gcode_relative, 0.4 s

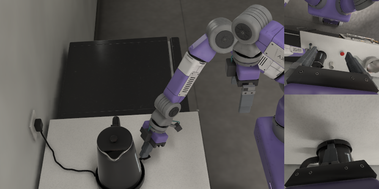R 564 -105 56, 41 23 -88, -51 86 -1, 0. L 293 51 509, 0 0 -100, 0 100 0, 94. Camera 529 812 1305, 2 -70 -71, -100 3 -5

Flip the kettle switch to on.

T1 G91 G1 X0.8 Y-0.1 Z-9.1
